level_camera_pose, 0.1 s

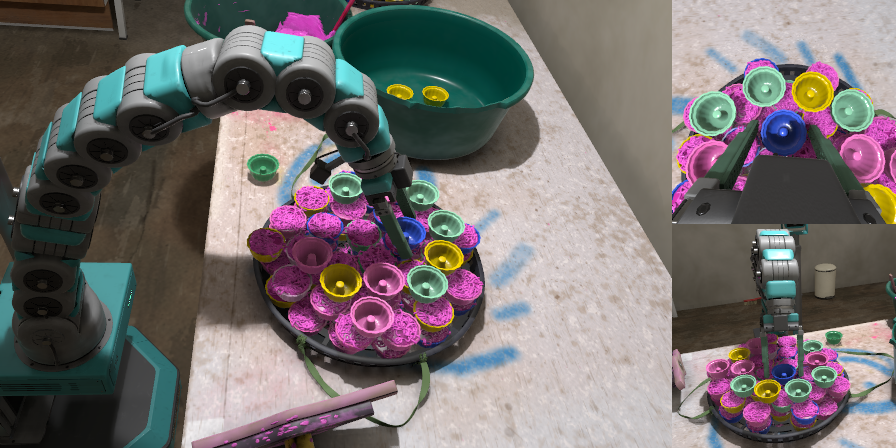R 171 634 601, 47 88 -8, -17 0 -99, 70. Camera 1475, 7 72 69, 100 -10 0
R543659400547588492483500401070

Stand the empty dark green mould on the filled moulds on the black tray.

R542655401
